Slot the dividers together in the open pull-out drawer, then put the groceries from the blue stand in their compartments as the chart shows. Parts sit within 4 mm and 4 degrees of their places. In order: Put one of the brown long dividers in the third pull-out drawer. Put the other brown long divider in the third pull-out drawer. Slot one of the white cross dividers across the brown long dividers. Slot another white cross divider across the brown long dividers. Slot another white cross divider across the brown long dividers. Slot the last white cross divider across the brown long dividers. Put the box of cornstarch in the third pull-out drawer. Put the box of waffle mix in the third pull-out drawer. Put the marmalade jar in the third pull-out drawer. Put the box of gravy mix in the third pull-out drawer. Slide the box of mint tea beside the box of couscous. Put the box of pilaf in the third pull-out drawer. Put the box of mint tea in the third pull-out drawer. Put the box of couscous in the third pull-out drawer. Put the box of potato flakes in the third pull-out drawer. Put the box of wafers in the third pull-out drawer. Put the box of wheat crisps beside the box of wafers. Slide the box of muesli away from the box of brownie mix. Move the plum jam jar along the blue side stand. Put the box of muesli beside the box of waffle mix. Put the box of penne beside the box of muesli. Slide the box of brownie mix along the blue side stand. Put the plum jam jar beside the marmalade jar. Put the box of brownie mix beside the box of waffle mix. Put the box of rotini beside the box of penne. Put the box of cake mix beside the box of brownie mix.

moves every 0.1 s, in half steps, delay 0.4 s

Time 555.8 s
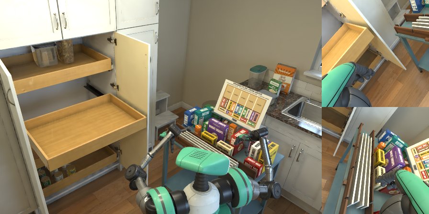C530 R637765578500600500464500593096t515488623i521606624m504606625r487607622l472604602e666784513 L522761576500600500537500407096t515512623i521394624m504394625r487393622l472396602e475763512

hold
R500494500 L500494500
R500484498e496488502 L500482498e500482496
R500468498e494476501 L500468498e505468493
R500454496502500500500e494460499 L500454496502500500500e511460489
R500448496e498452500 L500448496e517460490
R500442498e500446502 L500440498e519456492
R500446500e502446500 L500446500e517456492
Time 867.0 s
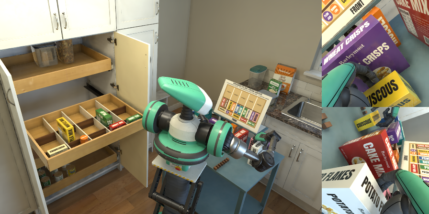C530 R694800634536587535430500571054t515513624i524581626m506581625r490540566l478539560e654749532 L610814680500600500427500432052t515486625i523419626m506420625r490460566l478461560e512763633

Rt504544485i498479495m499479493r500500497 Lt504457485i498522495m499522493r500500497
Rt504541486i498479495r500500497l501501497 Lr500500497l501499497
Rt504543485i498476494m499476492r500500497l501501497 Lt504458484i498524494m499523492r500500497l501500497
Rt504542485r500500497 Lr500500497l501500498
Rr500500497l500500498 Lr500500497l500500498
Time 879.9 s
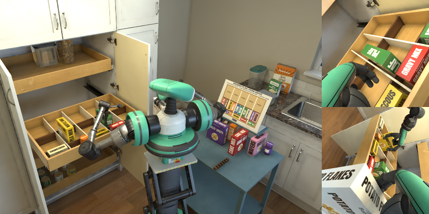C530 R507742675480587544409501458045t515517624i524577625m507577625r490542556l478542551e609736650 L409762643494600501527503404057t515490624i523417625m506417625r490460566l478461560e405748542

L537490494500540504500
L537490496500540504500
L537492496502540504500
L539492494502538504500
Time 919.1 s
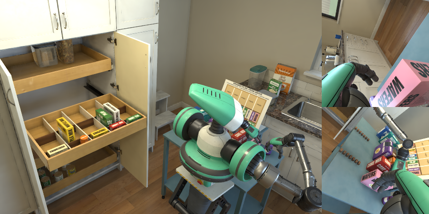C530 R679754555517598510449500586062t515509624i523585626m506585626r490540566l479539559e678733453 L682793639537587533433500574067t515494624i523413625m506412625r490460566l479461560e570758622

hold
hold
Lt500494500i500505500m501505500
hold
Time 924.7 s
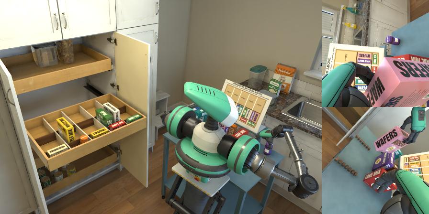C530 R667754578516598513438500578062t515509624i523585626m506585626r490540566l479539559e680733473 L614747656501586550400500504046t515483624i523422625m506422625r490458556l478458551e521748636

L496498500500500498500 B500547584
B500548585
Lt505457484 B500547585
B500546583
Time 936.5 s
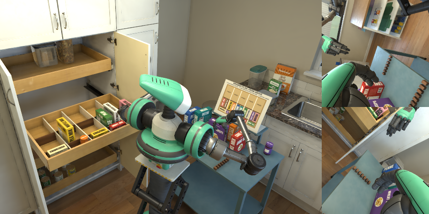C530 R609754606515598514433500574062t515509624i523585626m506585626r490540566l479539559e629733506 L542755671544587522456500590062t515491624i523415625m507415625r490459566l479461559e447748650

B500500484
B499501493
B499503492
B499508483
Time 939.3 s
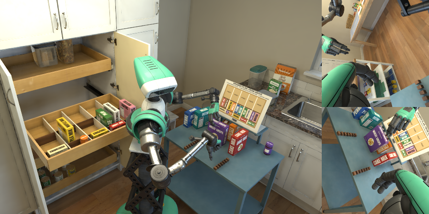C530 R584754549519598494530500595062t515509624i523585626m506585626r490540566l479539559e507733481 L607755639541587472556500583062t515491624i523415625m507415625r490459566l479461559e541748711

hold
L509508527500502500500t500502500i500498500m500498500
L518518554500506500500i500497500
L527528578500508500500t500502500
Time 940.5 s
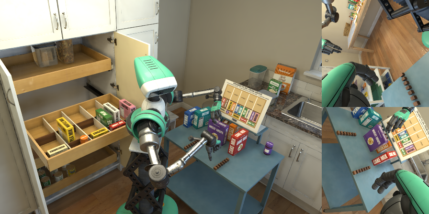C530 R583754548519598494531500595062t515509624i523585626m506585626r490540566l479539559e506733481 L616764662538587467564501577066t515493624i523413625m507413625r490459566l479461559e540746714

L530542588502508498500e542470483
L519548559e535486480
L509544527
L503530508504500500500
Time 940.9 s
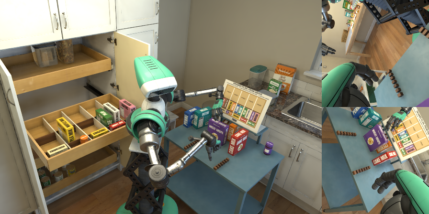C530 R583754548519598494531500595062t515509624i523585626m506585626r490540566l479539559e506733481 L623772682535586464570501572066t515493624i523413625m507413625r490459566l479461559e545743712

hold
hold
hold
hold
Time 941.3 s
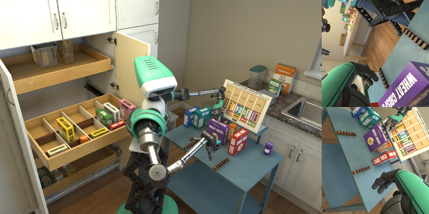C530 R583754548519598494531500595062t515509624i523585626m506585626r490540566l479539559e506733481 L627781695534586463572501569066t515493624i523413625m507413625r490459566l479461559e552739709

hold
L500500498
hold
L500500498
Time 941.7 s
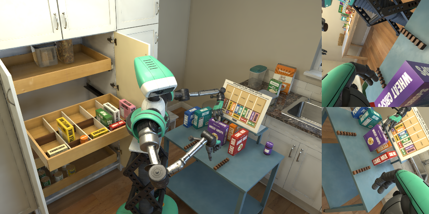C530 R583754548519598494531500595062t515509624i523585626m506585626r490540566l479539559e506733481 L627782695534587464572500569066t515493624i523413625m507413625r490459566l479461559e552739708

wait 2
L500520500498500500500
L500540500
L500548500
L500544500
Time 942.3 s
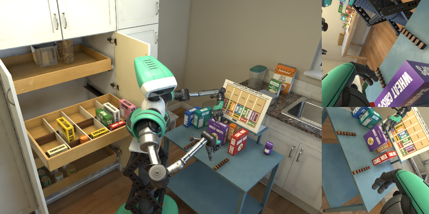C530 R583754548519598494531500595062t515509624i523585626m506585626r490540566l479539559e506733481 L627782695534587464572500569066t515493624i523413625m507413625r490459566l479461559e552739708

L500540500
L498534500
L500520500500500500500
hold
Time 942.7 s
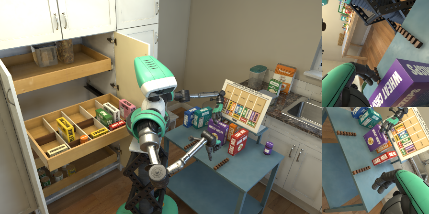C530 R583754548519598494531500595062t515509624i523585626m506585626r490540566l479539559e506733481 L628790695534586463572501569066t515493624i523413625m507413625r490459566l479461559e553741707

hold
hold
Lt500497500i500503500m500503500
Lt500494500i500505500m500505500
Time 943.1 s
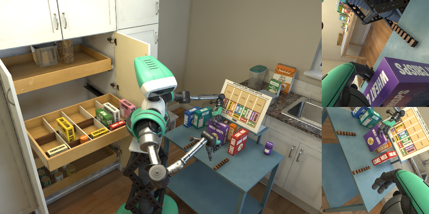C530 R583754548519598494531500595062t515509624i523585626m506585626r490540566l479539559e506733481 L627796695534586463572501569066t515493624i523413625m507413625r490459566l479461559e554742705

hold
Lt500495500i500505500m500505500
Lt500496500i500505500m500505500
Lt500496500i500505500m500505500
Lt500501500i501500500m499500500
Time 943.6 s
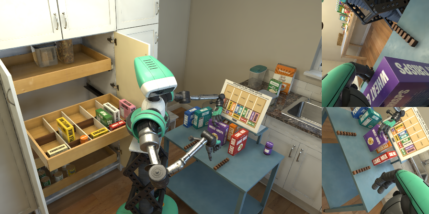C530 R583754548519598494531500595062t515509624i523585626m506585626r490540566l479539559e506733481 L628796694534586463573501569058t515490624i523416625m507416625r490459566l479461559e554742705

Lt501484498i500507499m499507498r500500499l500500499
Lt502467492i499515498m499515496r500500497l500500497
Lt504457486i498522496m500521494l501500497
Lr500500497
Lt504458485i498524494m499524492r500500497l501499498
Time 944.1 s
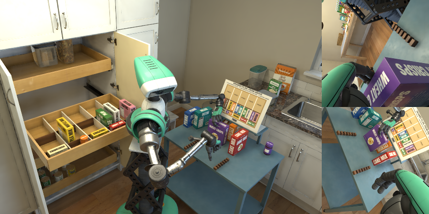C530 R583754548519598494531500595062t515509624i523585626m506585626r490540566l479539559e506733481 L627796694534586463573501569052t515487624i524420625m506420625r490459566l479461559e554742705

Ll501499498
Lm499523493r500500497l500500498
Ll500500498
Lt504457485r500499497l500500498
hold
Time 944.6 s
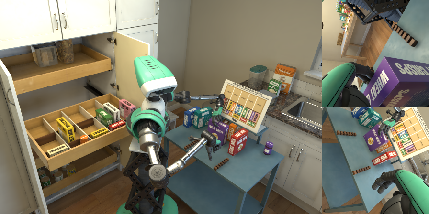C530 R583754548519598494531500595062t515509624i523585626m506585626r490540566l479539559e506733481 L628796694534586463572501569046t515483624i524422625m506422625r490459561l479460555e554742705

Lr500499498l500499498
L498496500
L498476500r499499498
L500452500
L500424500
L498404500
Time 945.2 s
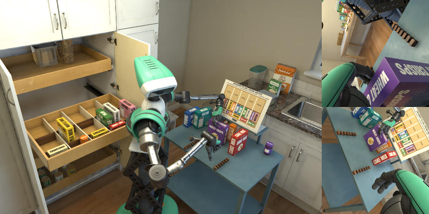C530 R583754548519598494531500595062t515509624i523585626m506585626r490540566l479539559e506733481 L628796694534586463572501569046t515483624i524422625m506422625r490458557l479459552e554742705

L498394498
L500392500498500500500e502458520
L500394500e503448523
L500392500e502444520
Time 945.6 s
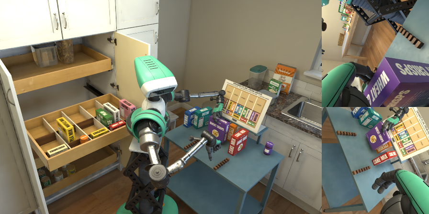C530 R583754548519598494531500595062t515509624i523585626m506585626r490540566l479539559e506733481 L627782695534587463572501569046t515483624i524422625m506422625r490458556l478459551e552740708

L497394490500494500500e496454520
L495400477500486500500e486466520
L492430463498474500500
L491462453498466500500
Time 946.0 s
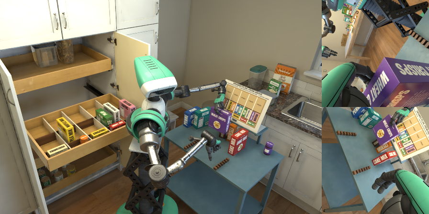C530 R583754548519598494531500595062t515509624i523585626m506585626r490540566l479539559e506733481 L628763695534586463572501569046t515483624i524422625m506422625r490458556l478459551e552733711

L492484447498462500500
L492490445498460500500
L492492445498460500500
L490492445500460500500
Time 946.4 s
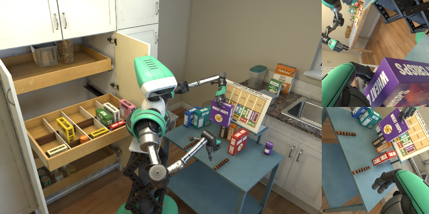C530 R583754548519598494531500595062t515509624i523585626m506585626r490540566l479539559e506733481 L627746689539586468563501578046t515483624i524422625m506422625r490458556l478459551e549726716

L491492443498460498500
L491490443498462498500
L492492445498462498500
L494492445498460500500
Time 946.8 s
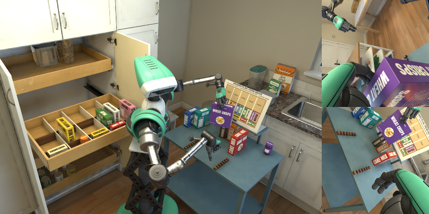C530 R583754548519598494531500595062t515509624i523585626m506585626r490540566l479539559e506733481 L625745679545587480539501592046t515483624i524422625m506422625r490458556l478459551e539726722

L494492445500460498500
L495490443500460498500
L493492443500462498500
L493492443498462500500
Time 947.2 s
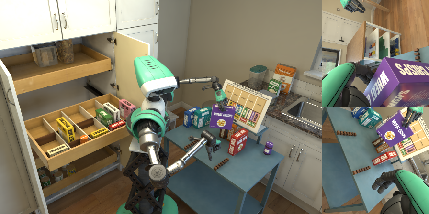C530 R583754548519598494531500595062t515509624i523585626m506585626r490540566l479539559e506733481 L624743668549587493512501599046t515483624i524422625m506422625r490458556l478459551e532721726

L492492445498462500500
L494492445500460500500
L495490443500460498500
L495490443500460498500
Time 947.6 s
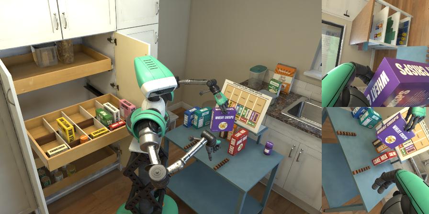C530 R583754548519598494531500595062t515509624i523585626m506585626r490540566l479539559e506733481 L622742656549587510481500598046t515483624i524422625m506422625r490458556l478459551e534721726

L494492445500462500500
L494492447500462500500
L495492457500470500500
L496492467500478498500
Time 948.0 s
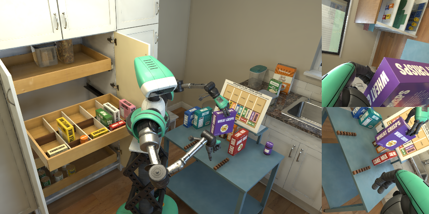C530 R583754548519598494531500595062t515509624i523585626m506585626r490540566l479539559e506733481 L621741646545587522457500590046t515483624i524422625m506422625r490458556l478459551e540726721

L498496484500488498500
hold
hold
hold
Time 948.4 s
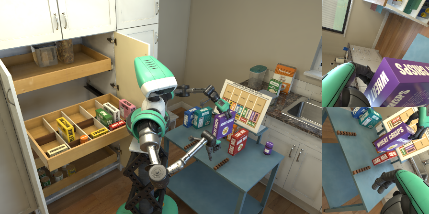C530 R583754548519598494531500595062t515509624i523585626m506585626r490540566l479539559e506733481 L620740637539587532437500578046t515483624i524422625m506422625r490458556l478459551e552731711

hold
hold
hold
L496498500
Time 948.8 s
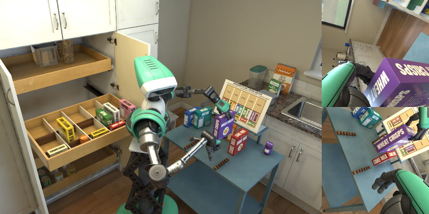C530 R583754548519598494531500595062t515509624i523585626m506585626r490540566l479539559e506733481 L619739636538586533434500575046t515483624i524422625m506422625r490458556l478459551e555732709

hold
hold
hold
hold
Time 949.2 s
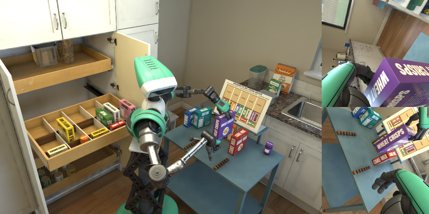C530 R583754548519598494531500595062t515509624i523585626m506585626r490540566l479539559e506733481 L620739636538586533434500575046t515483624i524422625m506422625r490458556l478459551e555732709

B499497505
B498492515
L498496498t505457484i497524495m500522493r500499500l500499500 B497486528
B496481539
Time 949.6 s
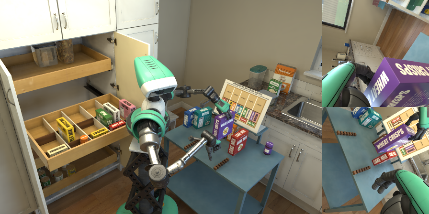C530 R583754548519598494531500595062t515509624i523585626m506585626r490540566l479539559e506733481 L619739636538586533434500575046t515483624i524422625m506422625r490458556l478459551e555732709

B495475549
B494470558
B494465567
B494462574
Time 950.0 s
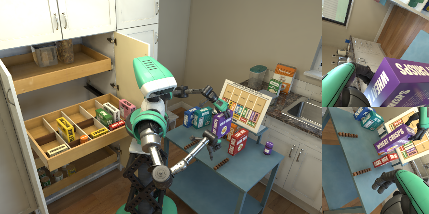C530 R585754550520598495526500597062t515509624i523585626m506585626r490540566l479539559e510733479 L616740639536586535430500572046t516483624i524422625m507422625r490457556l478458551e549732709

B493460579
B493459582
B493457584
B493457584
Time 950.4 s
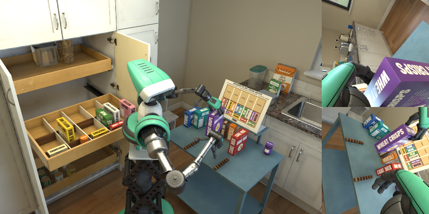C530 R589754554520598498509500600062t515509624i523585626m506585626r490540566l479539559e526733472 L604739647530586541419501559046t516483624i524422625m507422625r490457556l478458551e528732705

B493458582
B493460578
B494463573
B494467566
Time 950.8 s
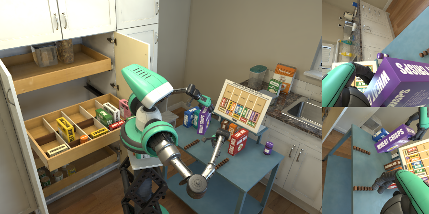C530 R594754561520598503485500599062t515509624i523585626m506585626r490540566l479539559e551733466 L586739655520586547408501538046t516483624i524422625m507422625r490457556l478458551e500732694

B495471557
B495476547
B496481537
B497487526
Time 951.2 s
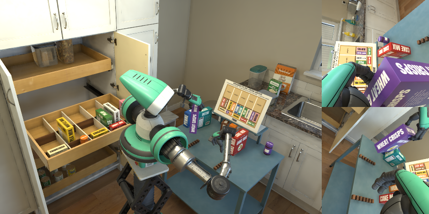C530 R596754567519598507464500593062t515509624i523585626m506585626r490540566l479539559e576733467 L569739658509586550402500517046t516483624i524422625m507422625r490457556l478458551e475732677

B498493514
B500498507
Lt503457484 B501500511
B502501522
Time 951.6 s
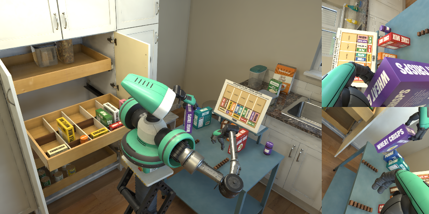C530 R597754572518598510452500588062t515509624i523585626m506585626r490540566l479539559e593733470 L558739658502586551400500504046t516483624i524422625m507422625r490457556l478458551e461732662

B502501534
B503502545
B503502556
B504502565
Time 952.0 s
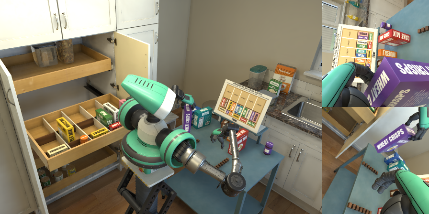C530 R597754575518598510450500586062t515509624i523585626m506585626r490540566l479539559e595733472 L555739660501586551400500501046t516483624i524422625m507422625r490457556l478458551e459732661

B504502572
B505502577
B505502581
B505502584
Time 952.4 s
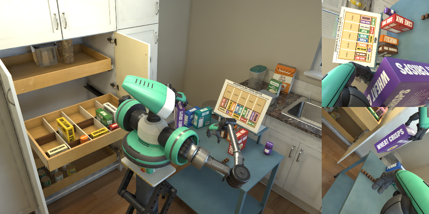C530 R592754590516598513438500579062t515509624i523585626m506585626r490540566l479539559e603733486 L539739668494586550401500487046t516483624i524422625m507422625r490457556l478458551e445732657

B505502584
B505502582
B505502578
B504502573
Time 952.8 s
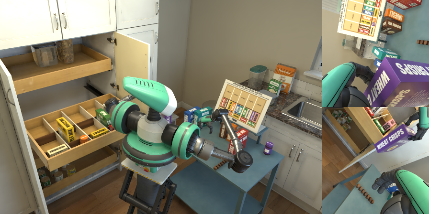C530 R581754612513598516422500563062t515509624i523585626m506585626r490540566l479539559e615733512 L512739677483586548406500466046t516483624i524422625m508422625r490457556l478458551e423732645

B504502567
B504502558
B503501548
B502501537
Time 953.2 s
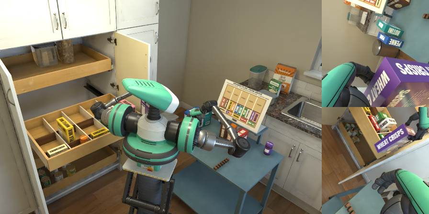C530 R562754634508598518409500542062t515509624i523585626m506585626r490540566l479539559e620733549 L479739680472586542418500443046t516483624i524422625m508422625r490457556l478458551e399732624

B501501526
B501500514
hold
hold
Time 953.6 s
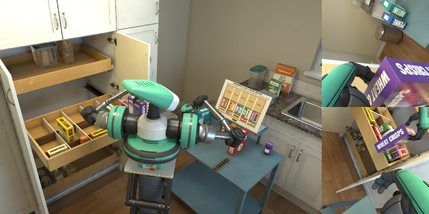C530 R550754643506598519404500529062t515509624i523585626m506585626r490540566l479539559e619733565 L462740678466586538426500433046t516483624i524422625m508422625r490457556l478458551e391732613

hold
hold
hold
L484500518
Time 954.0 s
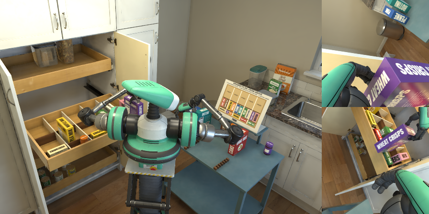C530 R547754646505598520403500526062t515509624i523585626m506585626r490540566l479539559e618733572 L457739676465586536428500430046t516483624i524422625m508422625r490457556l478458551e388732608

L467502538
L451506559500502500500t502457484m499521494
L442506570
L437508575500502500500
L435506575500502500500
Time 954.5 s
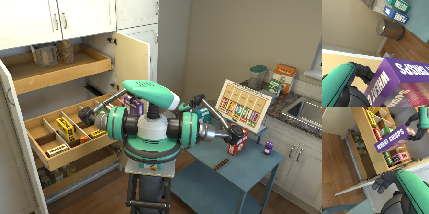C530 R547754645505598520403500526062t515509624i523585626m506585626r490540566l479539559e618733572 L457739678465586536428500430046t516483624i524422625m508422625r490457556l478458551e388732608

L437506575
L437506575500502500500
L439506573
L442506570502502500500
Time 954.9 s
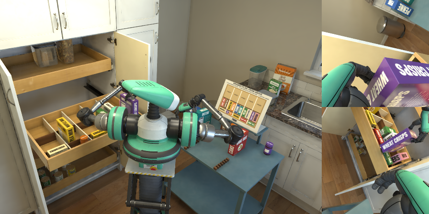C530 R547754646505598520403500526062t515509624i523585626m506585626r490540566l479539559e618733572 L446741691465587536428500431046t514483624i524422625m508421625r490457556l478458551e387732607

L453504555502502500500
L467502538
L484498520502502502500
Lt505457484m498522493
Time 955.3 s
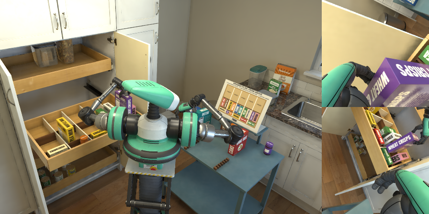C530 R547754645505598520403500526062t515509624i523585626m506585626r490540566l479539559e618733572 L433744707466587535427499432046t514483624i524422625m508421625r490457556l478458551e389731609

hold
hold
hold
hold
